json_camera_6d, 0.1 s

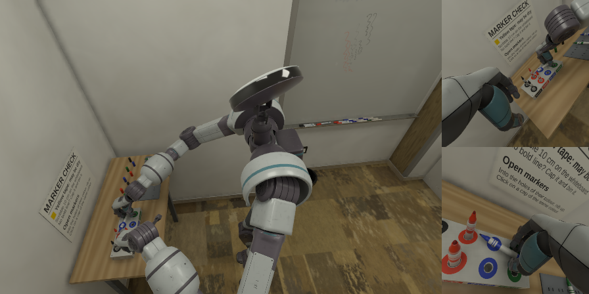R -541 387 1365, 5 72 69, -98 -9 16, 28, tips 21 33 154, 34 81 155, 9 82 155. L -367 441 1029, 5 72 69, 96 16 -24, 40, tips 21 -28 153, 34 -88 154, 9 -88 154. Base. Camera 2056, -5 -72 -69
{"right": {"position": [-0.541, 0.387, 1.365], "rotation": [-0.181, 0.687, -0.704, -0.982, -0.091, 0.164], "gripper": 0.028, "thumb": [0.021, 0.033, 0.154], "index": [0.034, 0.081, 0.155], "middle": [0.009, 0.082, 0.155]}, "left": {"position": [-0.367, 0.441, 1.029], "rotation": [0.285, -0.671, 0.685, 0.957, 0.164, -0.237], "gripper": 0.040, "thumb": [0.021, -0.028, 0.153], "index": [0.034, -0.088, 0.154], "middle": [0.009, -0.088, 0.154]}, "base": [0.000, 0.000, 0.000]}

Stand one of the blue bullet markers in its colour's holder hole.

{"right": {"position": [-0.540, 0.382, 1.362], "rotation": [-0.181, 0.687, -0.704, -0.982, -0.092, 0.164], "gripper": 0.027, "thumb": [0.021, 0.035, 0.154], "index": [0.034, 0.082, 0.155], "middle": [0.009, 0.081, 0.155]}, "left": {"position": [-0.367, 0.442, 1.030], "rotation": [0.285, -0.671, 0.684, 0.957, 0.164, -0.238], "gripper": 0.040, "thumb": [0.021, -0.028, 0.153], "index": [0.034, -0.088, 0.155], "middle": [0.009, -0.087, 0.154]}, "base": [0.000, 0.000, 0.000]}
